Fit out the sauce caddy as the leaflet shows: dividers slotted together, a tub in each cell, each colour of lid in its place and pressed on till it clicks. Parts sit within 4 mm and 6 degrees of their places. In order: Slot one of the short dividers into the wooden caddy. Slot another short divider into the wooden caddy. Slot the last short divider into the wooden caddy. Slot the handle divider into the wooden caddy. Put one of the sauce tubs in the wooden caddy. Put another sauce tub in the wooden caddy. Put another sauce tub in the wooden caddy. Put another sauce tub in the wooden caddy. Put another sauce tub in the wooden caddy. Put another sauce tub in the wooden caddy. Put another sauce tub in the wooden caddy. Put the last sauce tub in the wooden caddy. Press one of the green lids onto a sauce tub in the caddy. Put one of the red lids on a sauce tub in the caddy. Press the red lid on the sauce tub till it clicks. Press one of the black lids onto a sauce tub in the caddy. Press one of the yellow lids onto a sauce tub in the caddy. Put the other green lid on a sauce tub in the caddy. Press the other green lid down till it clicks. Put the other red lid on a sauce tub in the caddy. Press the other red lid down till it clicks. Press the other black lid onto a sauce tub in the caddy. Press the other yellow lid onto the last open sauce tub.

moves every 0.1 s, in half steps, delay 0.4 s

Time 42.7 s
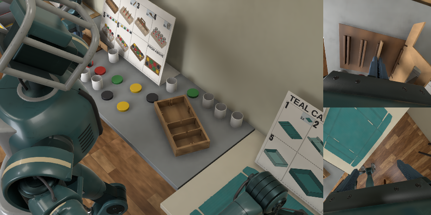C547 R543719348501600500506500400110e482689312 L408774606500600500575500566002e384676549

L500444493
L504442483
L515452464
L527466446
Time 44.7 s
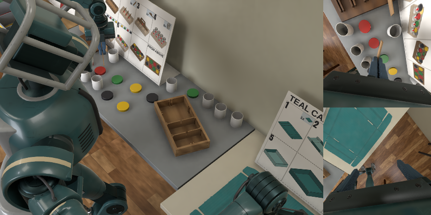C547 R543719348501600500506500400110e482688312 L441753559500600500599500513002e383655539

L563502446500536500500e545542540
L563502446500536500500
L563500446500536500500
L562500448500538500500
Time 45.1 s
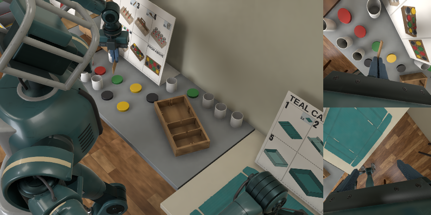C547 R543719348501600500506500400110e482688312 L453753549500600500599500489002e391659545

L561500449498536499500
L560502447498536499500
L561502445500538500500
L563502446500536500500
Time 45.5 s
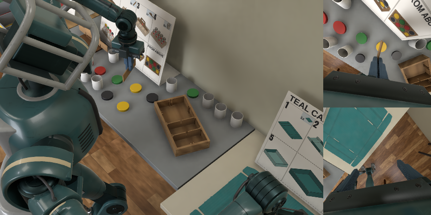C547 R543719348501600500506500400110e482688312 L469753536500600500591501458002e402669554

L563502446500536500500
L562500448501536498500
L561500445501536498500
L560502447500536500500
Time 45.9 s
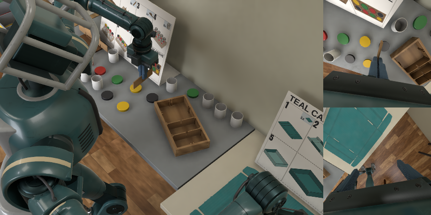C547 R543719348501600500506500400110e482688312 L480754526500600500578500437002e417687561

L557506452500534500500
L551512457500530500500
L541518465500524500500
L532524471500518500500
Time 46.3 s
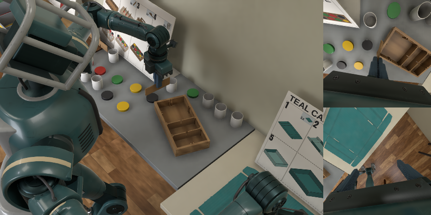C547 R543719348501600500506500400110e482688312 L495754513500600500555500417002e436710558

L522528481499510497500
L514528490
L505526496
L501520498
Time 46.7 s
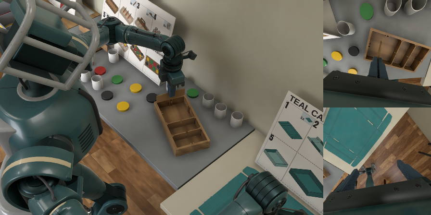C547 R543719348501600500506500400110e482688312 L506756503499600500535500406002e451720550

hold
hold
L500500500
hold
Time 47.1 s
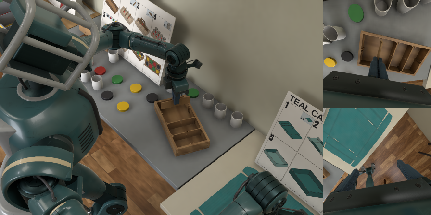C547 R543719348501600500506500400110e482688312 L510762501500600500531500405002e453723548

hold
L500502500
L502504501
L503508502
L503510502501500503500
L501510503
L501510503
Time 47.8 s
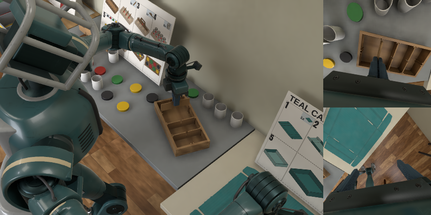C547 R543719348501600500506500400110e482688312 L510763501500600500531500405002e453724548

L499512502
L500512500
L500512500
L500512500500498500500
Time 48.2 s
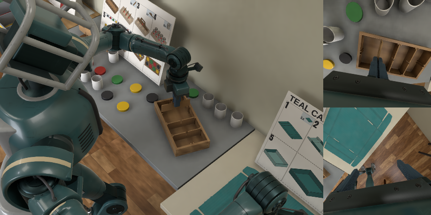C547 R543719348501600500506500400110e482688312 L510765501499600500531500405002e453724548

L500512500
L500512500
L500510500
L500510500
